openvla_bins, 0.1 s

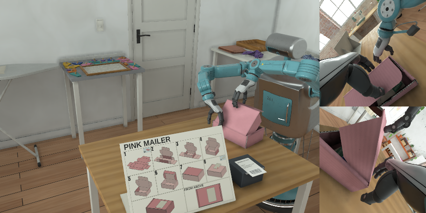R 304 98 1605, -10 96 25, 57 26 -78, 62, tips 15 8 125, 21 86 125, 4 85 125. L 442 -17 1589, -1 91 41, 78 -25 58, 62, tips 15 -8 124, 21 -85 125, 4 -85 125. Base. Camera 801, 1 -91 -41

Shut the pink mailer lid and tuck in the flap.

128 128 128 128 128 128 164 128 128 128 128 128 128 128 128 128 128 133 130 121 124 137 165 128 128 128 128 128 128 128 128 128 128 128 128
